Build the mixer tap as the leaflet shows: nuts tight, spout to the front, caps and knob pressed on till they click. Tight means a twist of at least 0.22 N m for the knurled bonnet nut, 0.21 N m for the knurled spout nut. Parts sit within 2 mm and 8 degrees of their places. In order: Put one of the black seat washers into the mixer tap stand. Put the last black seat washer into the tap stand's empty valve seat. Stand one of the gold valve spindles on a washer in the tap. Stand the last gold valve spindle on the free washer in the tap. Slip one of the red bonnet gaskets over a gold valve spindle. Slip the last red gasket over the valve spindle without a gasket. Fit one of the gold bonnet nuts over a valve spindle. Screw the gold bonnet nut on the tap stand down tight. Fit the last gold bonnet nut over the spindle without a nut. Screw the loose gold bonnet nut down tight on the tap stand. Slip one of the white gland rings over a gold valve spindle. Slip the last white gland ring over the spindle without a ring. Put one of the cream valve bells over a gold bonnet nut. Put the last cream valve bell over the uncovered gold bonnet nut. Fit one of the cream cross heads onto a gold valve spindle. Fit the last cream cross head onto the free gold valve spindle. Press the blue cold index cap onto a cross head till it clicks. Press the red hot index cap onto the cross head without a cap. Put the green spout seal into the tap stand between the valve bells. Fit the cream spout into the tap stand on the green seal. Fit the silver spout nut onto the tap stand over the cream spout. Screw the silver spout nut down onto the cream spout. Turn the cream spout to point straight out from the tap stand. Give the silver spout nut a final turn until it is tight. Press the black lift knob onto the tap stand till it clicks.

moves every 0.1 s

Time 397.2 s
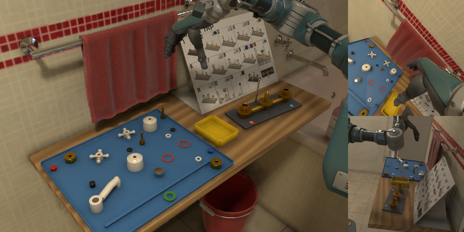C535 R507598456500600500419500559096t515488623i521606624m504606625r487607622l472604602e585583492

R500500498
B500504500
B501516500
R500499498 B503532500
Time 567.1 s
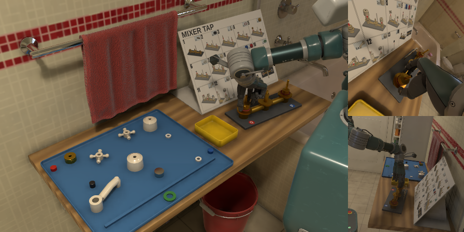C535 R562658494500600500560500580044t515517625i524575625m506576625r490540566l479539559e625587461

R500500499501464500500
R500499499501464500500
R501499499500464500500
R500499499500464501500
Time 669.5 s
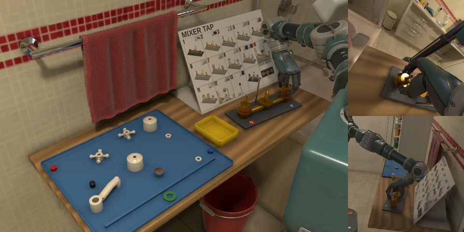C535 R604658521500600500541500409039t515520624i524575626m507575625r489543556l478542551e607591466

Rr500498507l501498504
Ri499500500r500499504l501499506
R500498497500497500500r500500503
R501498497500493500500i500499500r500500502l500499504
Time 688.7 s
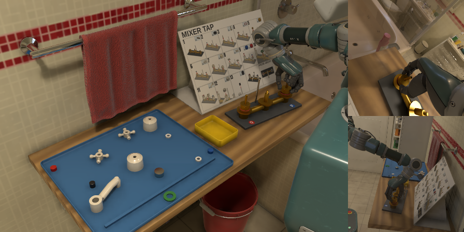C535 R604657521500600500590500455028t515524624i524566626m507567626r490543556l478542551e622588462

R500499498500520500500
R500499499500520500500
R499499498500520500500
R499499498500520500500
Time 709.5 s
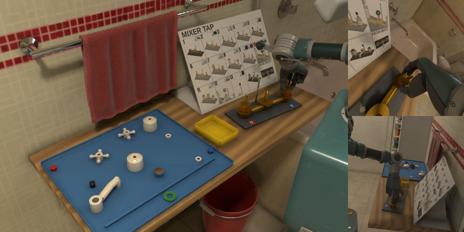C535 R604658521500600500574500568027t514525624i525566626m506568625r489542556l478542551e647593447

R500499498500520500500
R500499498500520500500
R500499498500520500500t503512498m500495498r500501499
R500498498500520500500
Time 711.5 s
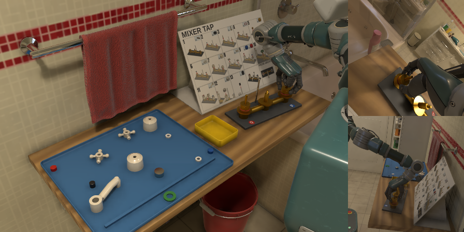C535 R604658521500600500579500438027t515525624i525566626m506567625r490543556l478542551e617586464

R500498498500520500500
R500498498500520501500
R500498498500520501500
R500498498500519500500
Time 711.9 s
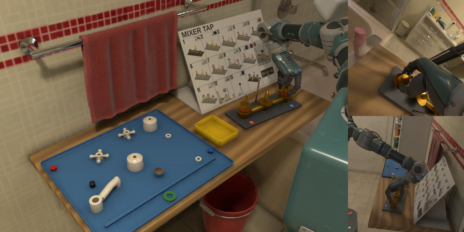C535 R604658521500600500559500419027t515525624i525566626m506567625r490543556l478542551e612588465

R500499498500518500500
R500499498500515500500
R500499498500511500500
R500499498501507500500
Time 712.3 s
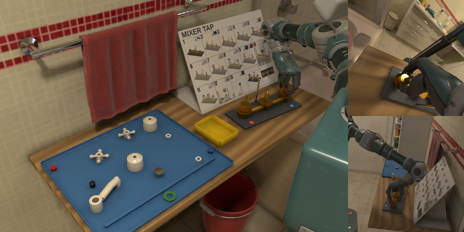C535 R604658521500600500542500409027t515525624i525567626m506568625r490543556l478542551e608590466

hold
hold
R500499498500500500500
hold
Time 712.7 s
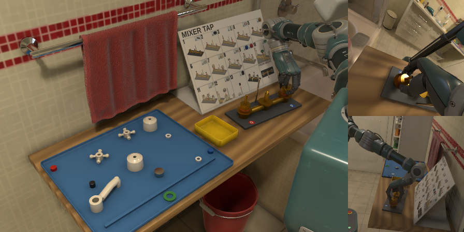C535 R604658521500600500540500409027t515525624i525567626m506568625r490543556l478542551e608590466

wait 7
Rt502506499i499495499m500497499
Rt500501500i500499500m500499500
Rt500499500i500501500m500501500
Rt500498500i500502500m500502500
Rt500498500i500502500m500502500
Rt500497500i500502500m500502500
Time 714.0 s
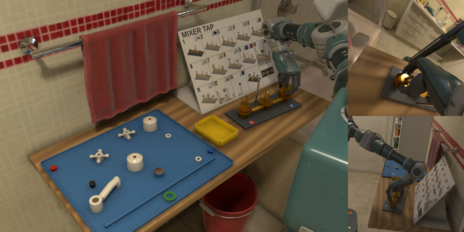C535 R604658521500600500541500409033t515523625i525570626m506571625r490543556l478542551e608590466

Rt500494500i499509499m500507500r500499502l500499501
Ri499507499r500498506l501498506
Rm500504500r500499504l500499504
Ri499500500r500499507l500499503
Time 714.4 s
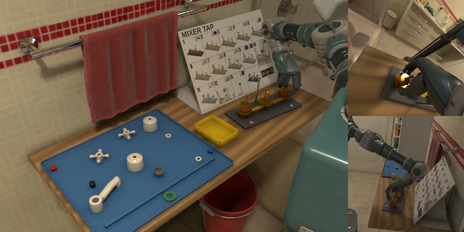C535 R604658521500600500541500409044t514517625i524577625m506577625r490541560l478540555e608590466

R500498497500498500500m500499500l500500502
R500499497500495500500r500499505
R500499497500490500500r500500502
R501499497500485500500l501500502
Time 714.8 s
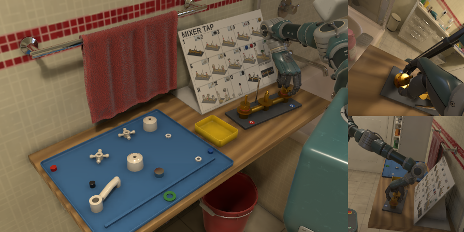C535 R604658521500600500549500413044t514517625i523576625m506576625r490540566l478540557e609590466

R500498497500480500500
R500499497500475500500
R500499498500470500500l500500501
R501499498500466500500
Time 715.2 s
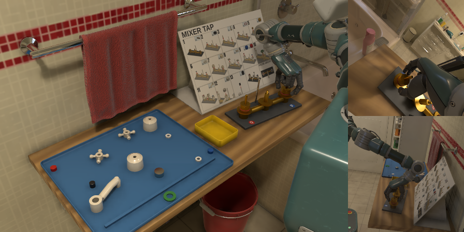C535 R604658521500600500578500437044t514517625i523576625m506576625r490541566l479540559e615587464

R501499498501464500500
R500499498501464500500
R500499498500464500500
R500499498500463500500
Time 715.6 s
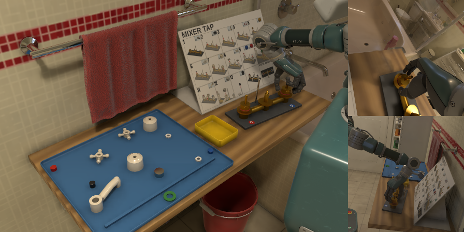C535 R604658521500600500599500483044t514517625i523576625m506576625r490541566l478540559e625587461

R500499498500463500500
R500500498500463500500
R500499499501464500500
R500499499501464500500
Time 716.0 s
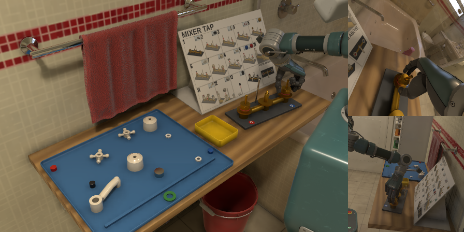C535 R604658521500600500594500535044t514517625i523576625m506576625r490541566l478540559e636589455

R500498498500463500500e529512480
R501499498500463500500e529514477
R501499499501463500500e528513476
R500499499501463500500e526510476
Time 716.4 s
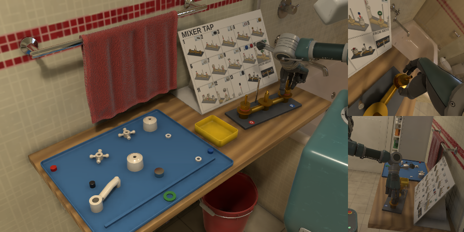C535 R604658521500600500564500577044t514517625i523576625m506576625r490541566l478540559e648594446

R500500498500463500500e524509476
R500500498500463500500e522509476
R500499499500465501500e519507478
R500499499500469501500e515504482
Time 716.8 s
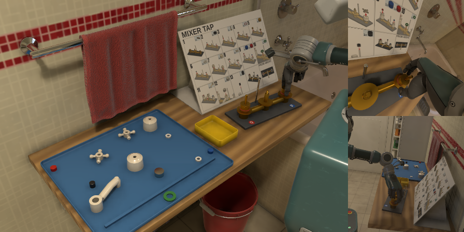C535 R604658521500600500519500598044t514517625i523576625m506576625r490541566l478540559e657597437

R501500499500473500500e511503486
R500499500501478500500
R499499500501483500500
R500500500500488500500
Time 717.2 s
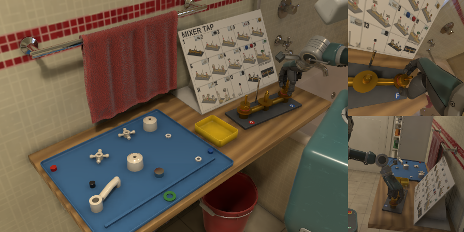C535 R604658521501600501489499599044t514517625i523576625m506576625r490541566l478540559e660597433

R500500500500492501500
hold
R499499499500499500500
hold
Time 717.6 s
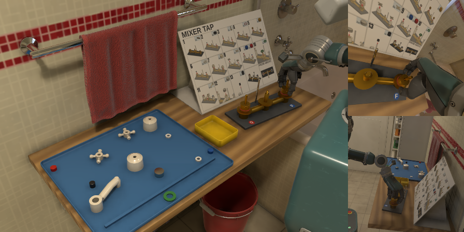C535 R604658521500600500484500599044t514517625i523576625m506576625r490541566l478540559e660597432

Rt501506500i500495500m500495500
hold
Ri500495500m500495500
Rt500505500i500495500m500495500
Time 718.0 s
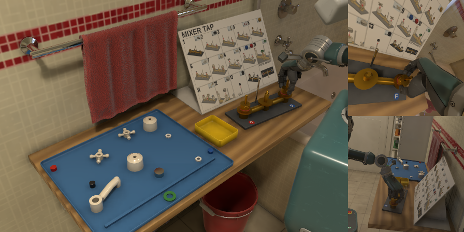C535 R604658521500600500484500599035t515522625i523571625m506571625r490541566l478540559e660597432

Rt500499500i500495500m500495500
R500500499i500495500m500495500
Ri500498500m500498500
Rt500507499m500499499
Rt501512498i500497499m500497499r500500498l501500498
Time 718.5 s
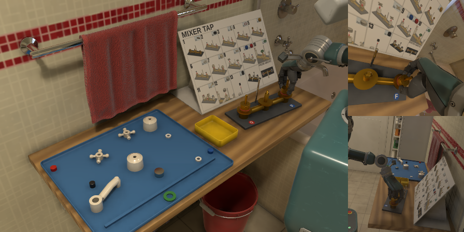C535 R604658521500600500484500599030t515522625i524567626m506567625r490541566l478540559e660597432

Rt501514497i499495498m500495498r500500497
Rl501500497
Ri499494499m500494498r500500497
Rr500500497l500500498
Rl500500498
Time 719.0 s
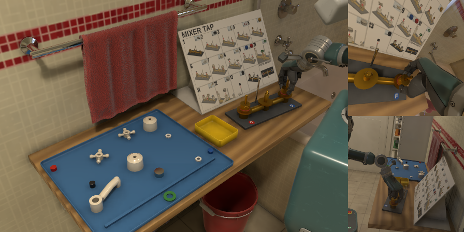C535 R604658521500600500484500599028t515523624i523567625m506567625r490540562l479540556e660597432

Rr500500497l500500498
hold
Rr500501497l500501498
R500499499500502500500
R500499499500504500500
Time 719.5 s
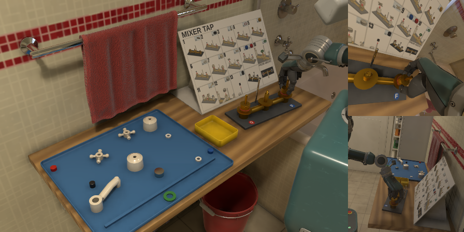C535 R604658521500600500485500599028t515523624i523567626m506567625r490541558l479541552e660597432

R499499498500508500500r500501498l500501499
R499499498500513500500
R500499498500516500500e495501506
R500499498500518500500e493501509
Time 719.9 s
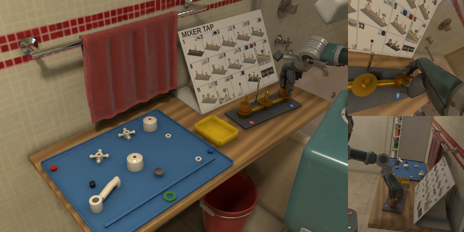C535 R604658521500600500501500600028t515524624i523567626m507567625r490542556l478542551e659597434

R500499498500520500500e492500510
R500499498500520500500
R500499499500520500500
R500500499500520499500
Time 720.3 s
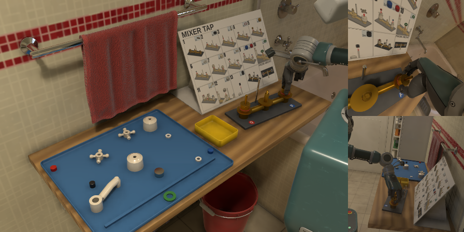C535 R604658521499600501528499596028t515524624i524567626m507567625r490542556l478542551e656596438

R499500498499520499500
R500499498499520500500
R500499498500520500500
R500499498500520500500
